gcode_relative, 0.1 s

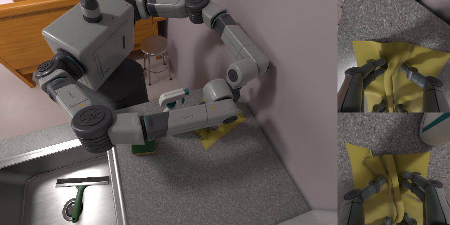R 651 -84 925, -2 0 -100, -95 32 1, 33, tips 0 -25 143, 12 25 145, -12 25 145. L 693 39 926, -2 1 -100, 94 -33 -2, 34, tips 0 24 143, 12 -26 145, -12 -28 145. Camera 664 -423 1602, -23 41 -88, 88 47 -1

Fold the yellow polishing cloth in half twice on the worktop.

T1 G91 G1 X-1.1 Y0.3 Z-0.3 A0.0 B0.0 C0.0 S30.4
T1 M100 (thumb) 0.0 -1.3 1.0
T2 G91 G1 X-1.4 Y0.3 Z0.3 A-0.2 B-0.2 C0.0 S29.0
